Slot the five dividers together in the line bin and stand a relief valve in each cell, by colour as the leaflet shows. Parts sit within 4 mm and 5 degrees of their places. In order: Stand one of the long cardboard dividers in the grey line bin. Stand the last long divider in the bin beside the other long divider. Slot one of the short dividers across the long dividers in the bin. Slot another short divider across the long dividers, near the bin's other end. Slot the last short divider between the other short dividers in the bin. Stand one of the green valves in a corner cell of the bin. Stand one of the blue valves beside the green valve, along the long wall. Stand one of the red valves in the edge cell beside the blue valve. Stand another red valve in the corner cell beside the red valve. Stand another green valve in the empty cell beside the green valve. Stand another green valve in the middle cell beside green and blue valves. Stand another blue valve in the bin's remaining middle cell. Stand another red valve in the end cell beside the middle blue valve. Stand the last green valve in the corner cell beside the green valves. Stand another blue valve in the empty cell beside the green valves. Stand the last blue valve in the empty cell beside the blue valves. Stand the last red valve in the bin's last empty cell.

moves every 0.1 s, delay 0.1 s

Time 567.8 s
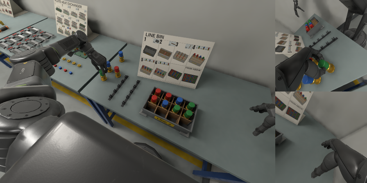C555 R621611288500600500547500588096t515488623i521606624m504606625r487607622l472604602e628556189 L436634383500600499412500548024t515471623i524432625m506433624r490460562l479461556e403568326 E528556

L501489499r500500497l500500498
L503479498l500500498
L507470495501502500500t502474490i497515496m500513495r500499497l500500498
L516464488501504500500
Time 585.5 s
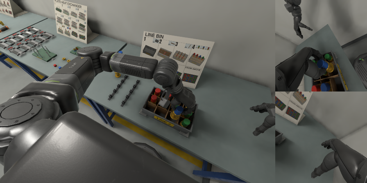C555 R621610289500600500547500588096t515488623i521606624m504606625r487607622l472604602e627556190 L544613302500600500405500531024t515472624i524433625m506433625r490457556l478458551e450574341 E528556

L496507500500500499500
L495518501500500498500
L495532500
L497540500
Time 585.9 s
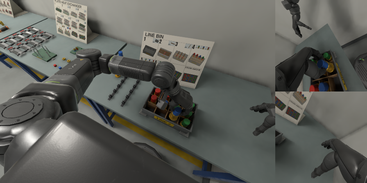C555 R621610289500600500547500588096t515488623i521606624m504606625r487607622l472604602e627556190 L543620302502600500405502531024t515472624i524433625m506433625r490457556l478458551e447578339 E528556

L498537499t503476492i497514496
L499528500
L499518499
L499511499
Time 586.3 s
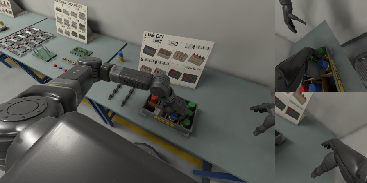C555 R621610289500600500547500588096t515488623i521606624m504606625r487607622l472604602e627556190 L543633302501600500405501531024t515472624i523433625m506433625r490457556l478458551e446584336 E528556

hold
L498500500
Lt502477492i498514496
hold
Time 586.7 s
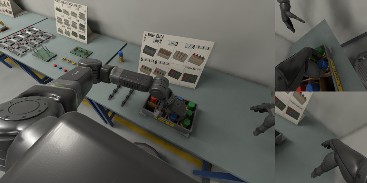C555 R621610289500600500547500588096t515488623i521606624m504606625r487607622l472604602e627556190 L543634302502600500405502531024t515472624i523433625m506433625r490457556l478458551e446585336 E528556

hold
L500500500t501488497i499507498m500505498
Lt501500500i501500500m500501500
Lt500501500i500499500m500499500
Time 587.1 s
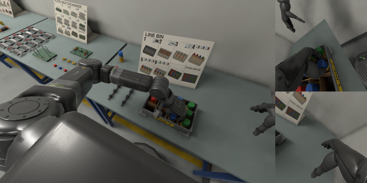C555 R621610289500600500547500588096t515488623i521606624m504606625r487607622l472604602e627556190 L544634302502600500405502531026t515474624i523433625m506433625r490457556l478458551e446585336 E528556

L499498500t500501500i500498500m500498500
L499493500t500501500i499498500m500497500
L498486500500499500500t500502500i500497500m500497500e501491504
L495475505500495500500t500507500i500494500m500494500r500502503l500501503
L491468513500490500500m500496500r500501503
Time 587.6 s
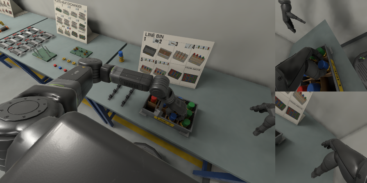C555 R621611289500600500547500588096t515488623i521606624m504606625r487607622l472604602e627556190 L543631302502600500405502530032t515476624i523429625m506429625r490457556l478458551e446582337 E528556

L482470529500484500500t500504500r500502506l501502506
L473480542500480500500i501499500r500500504l501501504
L468489550500478500500m501499500r500500502l500500503
L467494552500478500500r500500502l500500502
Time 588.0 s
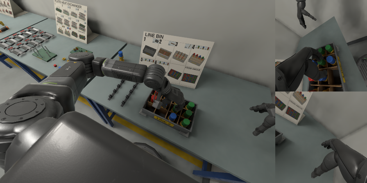C555 R621611289500600500547500588096t515488623i521606624m504606625r487607622l472604602e627556190 L536622315502600500400502508041t515481624i524425625m506426625r490459562l478461557e433577338 E528556

L468497551500479500500r500500502
L468499552500479500500r500500502
L469500552500479500500r500500502l501500501e470489492
L468500553500479501500e473487493
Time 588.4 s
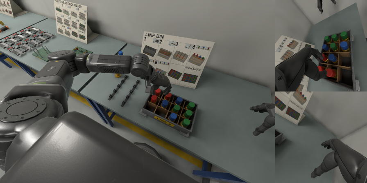C555 R621611288500600500547500588096t515488623i521606624m504606625r487607622l472604602e628556190 L524621335502600500402502479041t515481624i524425625m507425625r490459564l478461558e420573334 E528556

L468499553500479501500r500501501
L467500552500479500500r500501501l500500501
L467501551501479500500
L467501551501479500500
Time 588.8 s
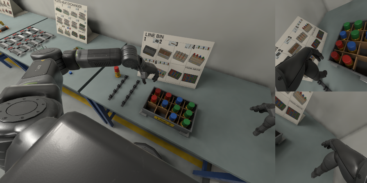C555 R621611288500600500547500588096t515488623i521606624m504606625r487607622l472604602e628556190 L512621356501600500412501452041t515481624i524425625m507425625r490460566l479461559e411570331 E528556

L468500551500479500500
L468500551500479500500
L468500551500479501500
L468500551500479501500
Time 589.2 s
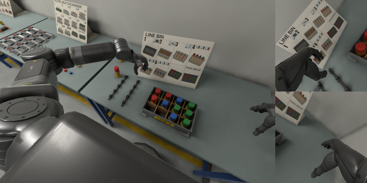C555 R621611288500600500547500588096t515488623i521606624m504606625r487607622l472604602e628556190 L499621377501600500430501429041t515481624i524425625m507425625r490460566l479461560e408568330 E528556

L468499551500480500500e503496503
L468499551501480500500e505496504
L467498553501479500500
L468499553501479500500
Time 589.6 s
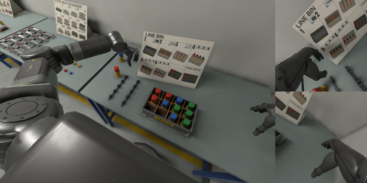C555 R621611288500600500547500588096t515488623i521606624m504606625r487607622l472604602e628556189 L487622397501600500452500412041t515481624i524425625m507425625r490460566l479461560e410567331 E528556

L468499553500479500500
L469500552500479501500
L470501550501479501500
L471502548501480501500
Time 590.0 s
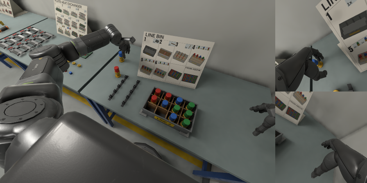C555 R621611288500600500547500588096t515488623i521606624m504606625r487607622l472604602e628556189 L474622418501600499479499402041t515481624i524425625m507425625r490460566l479461560e419568335 E528556

L475503540501482500500
L481504531501486500500
L490507517501491501500
L497508507
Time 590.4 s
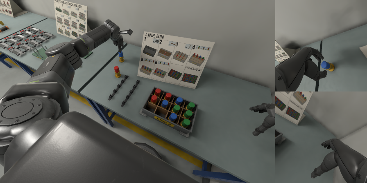C555 R621611288500600500547500588096t515488623i521606624m504606625r487607622l472604602e628556189 L465624433501600499501499400041t515481624i524425625m507425625r490460566l479461560e429569339 E528556

L500506501
hold
hold
hold
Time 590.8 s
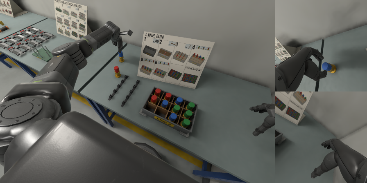C555 R621611288500600500547500588096t515488623i521606624m504606625r487607622l472604602e628556189 L465626434500600500503500400041t515481624i524425625m507425625r490460566l479461560e431569339 E528556

hold
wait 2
L501498498
hold
hold
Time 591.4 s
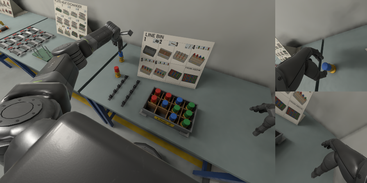C555 R621611288500600500547500588096t515488623i521606624m504606625r487607622l472604602e628556189 L465626434500600500503500400041t515481624i524425625m507425625r490460566l479461560e431569339 E528556

hold
L499506500500500499500
L498513500
L498518500
L499517500
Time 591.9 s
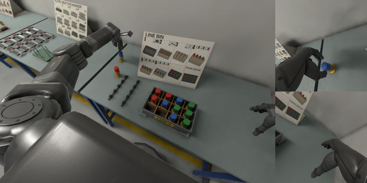C555 R621611288500600500547500588096t515488623i521606624m504606625r487607622l472604602e628556189 L465630434500600500503500400041t515481624i524425625m507425625r490460566l479461560e432571339 E528556

L500514499
L500510499
L500505499
hold
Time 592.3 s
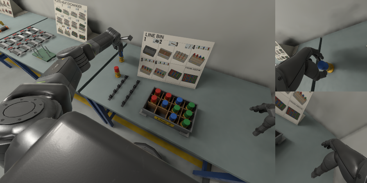C555 R621611288500600500547500588096t515488623i521606624m504606625r487607622l472604602e628556189 L465635434501600500503500400041t515481624i524425625m507425625r490460566l479461560e434573338 E528556

hold
L499499499
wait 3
Lt500497500i500503500m500502500
Lt500492500i500508500m500508500
Lt500489500i500511500m500511500
Lt501493499i499503499m499503499r500500499l500500499
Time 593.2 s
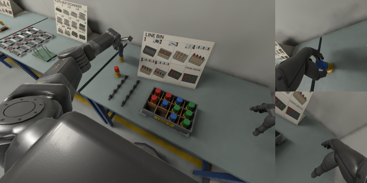C555 R621611288500600500547500588096t515488623i521606624m504606625r487607622l472604602e628556189 L465635434500600500503500400031t515476624i524430625m507430625r490460566l479461560e434573338 E528556

Lt502483495i499506498m499506497r500500497l500500497
Lt503472490i498511496m499511495l501500497
Lt503472490i498514496m500514495r500500497
Lt502473490i498516496m500516495r500500497l501499498
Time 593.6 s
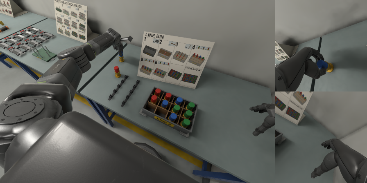C555 R621611288500600500547500588096t515488623i521606624m504606625r487607622l472604602e628556189 L465636434500600500503500400024t516471623i524433625m506431624r490460563l479461557e434573338 E528556

L500497499i498516495m500516494l501500498
L500492499t502472489r500500497l500500498e497494502
L501485498500501500500i498513495m499514494l500500498
L504476490500507500500t502473490i498512496m499513495r500499497l500500498
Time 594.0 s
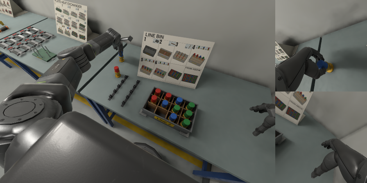C555 R621611288500600500547500588096t515488623i521606624m504606625r487607622l472604602e628556189 L465634434500600500503500400024t515472624i524435625m506432625r490460560l479460555e432571339 E528556

L510471480500513500500t502474491l500499498
L517472466500519500500t502475491r500499498l500499498
L523477455500522500500t502476491r500499498
L526482448500523500500t502476492i498511497m500512496l500499499
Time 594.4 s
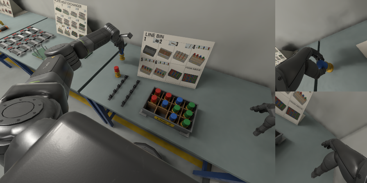C555 R621610288500600500547500588096t515488623i521606624m504606625r487607622l472604602e628556189 L470625425500600500484500401024t515472624i524434625m505432625r490459557l478459552e419569335 E528556

L527485446500522499500
L528487446499522499500t501477492r499498499e476492489
L528489446499522500500
L528489447499522500500t501478493
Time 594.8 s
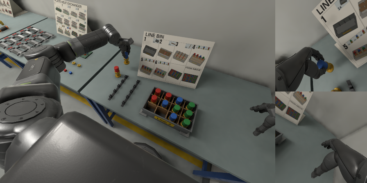C555 R621611288500600500547500588096t515488623i521606624m504606625r487607622l472604602e628556189 L480620405500600500456501410024t515471624i524434625m505432625r490457556l478458551e409566331 E528556

L528490446499522500500t501479493
L527489447500522499500
L527489446500522499500
L528489446499522500500
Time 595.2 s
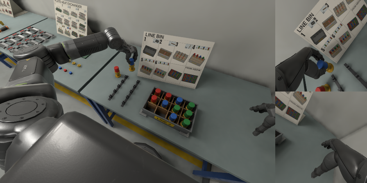C555 R621611288500600500547500588096t515488623i521606624m504606625r487607622l472604602e628556189 L491616384500600501432501427024t514472624i524434625m505432625r490457556l478458551e405565328 E528556

L529489446499522500500
L528489446500522500500
L527489446500522500500e505498504
L527489446499522500500e509498507
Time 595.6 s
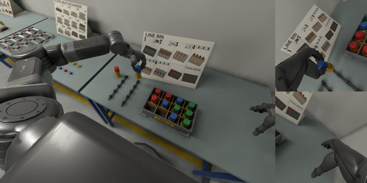C555 R621611288500600500547500588096t515488623i521606624m504606625r487607622l472604602e628556189 L502613363500600501413500450024t514472624i524434625m505432625r490457556l478458551e406565329 E528556

L527489448499521500500
L527490448499521500500
L527489448500522499500
L527490447500522500500
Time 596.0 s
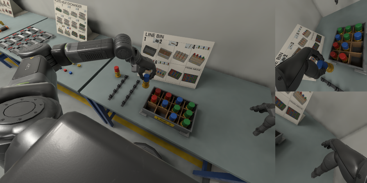C555 R621610288500600500547500588096t515488623i521606624m504606625r487607622l472604602e628556190 L512609343500600500403500477024t514472624i524434625m505432625r490457556l478458551e412566333 E528556

L527491447500522500500
L527493447499522500500
L526496449499523500500
L523503455500522500500
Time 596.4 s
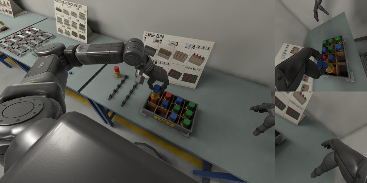C555 R621610288500600500547500588096t515488623i521606624m504606625r487607622l472604602e628556190 L523606322500600500400500508024t514472624i524434625m505432625r490457556l478458551e425569338 E528556

L518509465500519499500e528507506
L510513479500513499500
L503513491499507499500
L499511497
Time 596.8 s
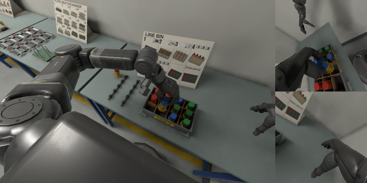C555 R621611289500600500547500588096t515488623i521606624m504606625r487607622l472604602e627556190 L529610310500600501405500530024t514472624i524434625m505432625r490457556l478458551e432572339 E528556

L498508499500501500500
hold
L499501500
hold
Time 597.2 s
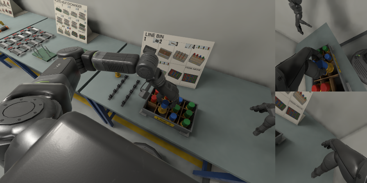C555 R621610289500600500547500588096t515488623i521606624m504606625r487607622l472604602e628556190 L530613310500600500405500532024t514472624i524434625m505432625r490457556l478458551e433573339 E528556

hold
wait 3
L498498500i498510497m501513494
hold
L498498500
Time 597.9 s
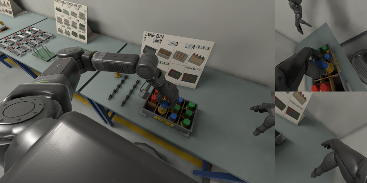C555 R621610288500600500547500588096t515488623i521606624m504606625r487607622l472604602e627556190 L529613310500600500405500532024t514472624i524434625m506432625r490457556l478458551e432573339 E528556

hold
L498499500
Lt502477493i498511497
L498500500
L498507499
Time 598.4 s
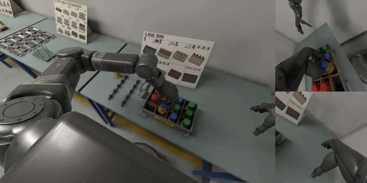C555 R621610288500600500547500588096t515488623i521606624m504606625r487607622l472604602e627556190 L529614310500600500405500532024t514472624i524435625m507432625r490457556l478458551e432573339 E528556

L497517498500500499500
L498531498
L499538499
L499536500t503478492i498509497m499512495
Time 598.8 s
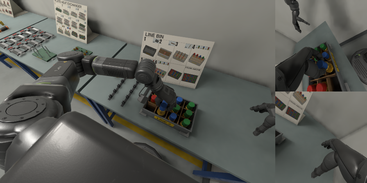C555 R621610288500600500547500588096t515488623i521606624m504606625r487607622l472604602e628556190 L529624310501600500405501532024t514472624i524435625m507432624r490457556l478458551e431579336 E528556

L498528500
L499518500
L499511499t503477492i499511497m500513495
Lt503475491m500514494
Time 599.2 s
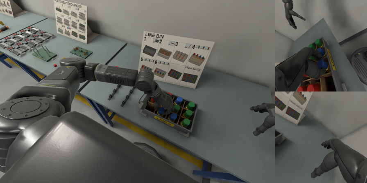C555 R621610288500600500547500588096t515488623i521606624m504606625r487607622l472604602e627556190 L529633310501600500405501532024t514472624i524434625m506432624r490457556l478458551e430583334 E528556

Li498512496
L499499500
hold
Li498511497
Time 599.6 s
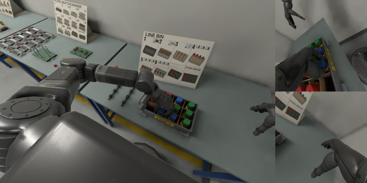C555 R621610288500600500547500588096t515488623i521606624m504606625r487607622l472604602e627556190 L529634310501600500405501532024t514472624i524435625m506432624r490457556l478458551e430583334 E528556

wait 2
L499499499t501487497i499506499m500507498
Lt500501500i500501500m500501500
Li500499500m500499500
L498498499t500501500i500498500m500498500
L498493499t500501500i500498500m500498500
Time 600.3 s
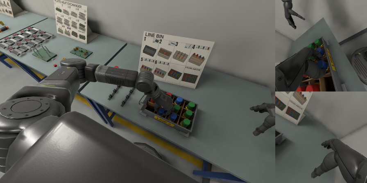C555 R621610288500600500547500588096t515488623i521606624m504606625r487607622l472604602e627556190 L529634309501600500405501532028t514475624i524433625m506430625r490457556l478458551e430583334 E528556

L498486500t500502500i500497500m500498500
L496475504500499500500t501507500i500494500m500494500r500502504l501502502
L490468510t501506500i500494500m501495500r500501503l501502503
L479470523m501498500r500502507l501502506
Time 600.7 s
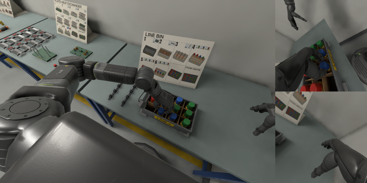C555 R621610289500600500547500588096t515488623i521606624m504606625r487607622l472604602e627556190 L527626311501600500405501531039t514480624i524427625m506425625r490458559l479460553e428579336 E528556

L468479536500499500500
L461489545499498500500r500500504l500501503
L459496547r500500502l500500502
L459499548500499500500r500500502e466481488
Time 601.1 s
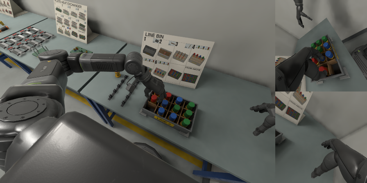C555 R621610289500600500547500588096t515488623i521606624m504606625r487607622l472604602e628556190 L514620327501600500404501529041t515481624i524426625m507426625r490459564l478461558e414571333 E528556

L459501547500499500500e472484488
L460500547500498501500l500500501
L460501547500498501500
L460500547
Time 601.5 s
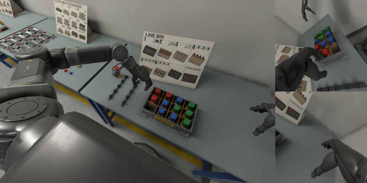C555 R621611288500600500547500588096t515488623i521606624m504606625r487607622l472604602e628556190 L499621345501600500404501527041t515481624i524426625m507426625r490459565l478461559e404566328 E528556

L459500547500499500500r500501501
L460501546500499500500
L460501546500498500500
L461501547
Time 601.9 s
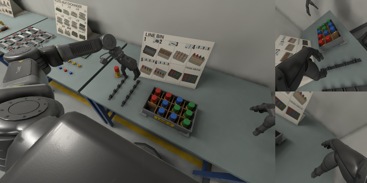C555 R621611288500600500547500588096t515488623i521606624m504606625r487607622l472604602e628556190 L483621364501600499403501526041t515481624i524426625m507426625r490460566l478461560e401565326 E528556

L461500547500498501500e505496505
L462500546e509498507
L463501544501499501500
L467503538
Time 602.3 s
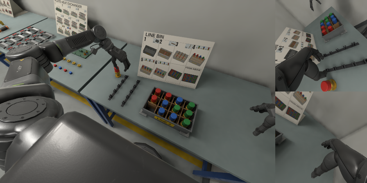C555 R621610288500600500547500588096t515488623i521606624m504606625r487607622l472604602e628556189 L468622382501600499403501524041t515481624i524426625m507426625r490460566l478461560e404565328 E528556

L474505530501499500500
L484507518
L493509507500499501500
L499507501
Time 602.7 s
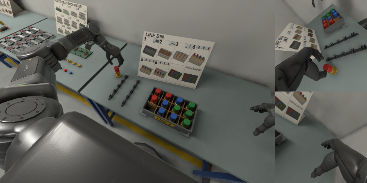C555 R621610288500600500547500588096t515488623i521606624m504606625r487607622l472604602e628556189 L461625391501600499403501523041t515481624i524426625m507426625r490460566l478461560e409567330 E528556

hold
hold
hold
hold
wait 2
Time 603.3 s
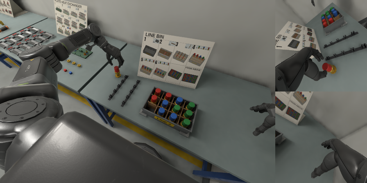C555 R621610288500600500547500588096t515488623i521606624m504606625r487607622l472604602e628556189 L461626391500600499403500523041t515481624i524426625m507426625r490460566l478461560e409567331 E528556

L501498499
hold
hold
L500499499
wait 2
L499507500
L499514501501500500500
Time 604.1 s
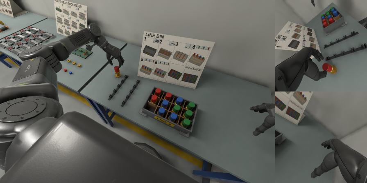C555 R621610288500600500547500588096t515488623i521606624m504606625r487607622l472604602e628556189 L461626391500600499403500523041t515481624i524426625m507426625r490460566l478461560e409567331 E528556

L499518501
L500517501
L500514500
L500510500
